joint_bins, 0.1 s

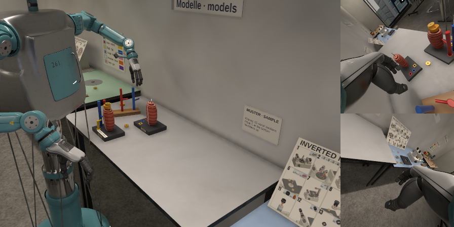R joints -17 58 -4 121 31 -53 36, 366 -370 176, 1 0 -100, 100 0 1, 65, tips 15 7 125, 21 87 126, 4 87 125. L joints 93 111 -121 109 119 -41 -69, 257 472 225, 1 -1 -100, -72 70 -1, 47, tips 15 -16 125, 21 -78 126, 4 -78 126. Torso joints 488. Base. Camera 851 -1048 750, -22 89 -41, 97 25 0

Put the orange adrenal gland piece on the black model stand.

128 126 126 126 126 130 127 174 128 128 128 128 128 128 128 128 128 132 136 123 127 125 132 134 124 128 128 128 128 128 128 128 128 128 131 128 128 128
